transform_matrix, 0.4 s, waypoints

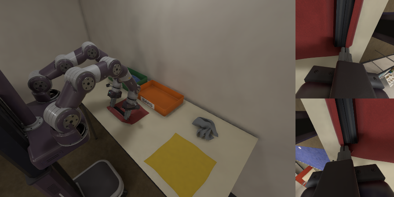R 398 -91 40, -43 0 -90, 90 0 -43, 2. L 399 97 41, -44 0 -90, -90 0 44, 1. Base. Camera 46 -713 760, 53 58 -62, 73 -69 -3
right matrix: 0.002 0.901 -0.434 0.398 1.000 -0.003 -0.001 -0.091 -0.002 -0.434 -0.901 0.040; gripper: 0.002
left matrix: 0.006 -0.898 -0.439 0.399 -1.000 -0.004 -0.005 0.097 0.003 0.439 -0.898 0.041; gripper: 0.001
base: 0.000 0.000 0.000

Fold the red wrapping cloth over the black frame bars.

right matrix: 0.003 0.903 -0.430 0.399 1.000 -0.003 0.001 -0.092 -0.001 -0.430 -0.903 0.041; gripper: 0.009
left matrix: 0.004 -0.903 -0.430 0.401 -1.000 -0.003 -0.004 0.097 0.002 0.430 -0.903 0.041; gripper: 0.015
